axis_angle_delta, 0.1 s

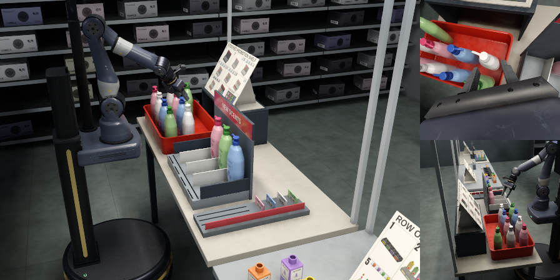R 405 17 1076, 50 28 -82, 49 -87 1, 50. Base. Camera -111 -1963 1799, 29 86 -43, 95 -32 -1

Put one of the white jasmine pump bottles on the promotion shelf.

position: -0.3 1.9 -1.2; rotation: 0.76 0.02 -0.65 0.4
base: 0.0 0.0 0.0
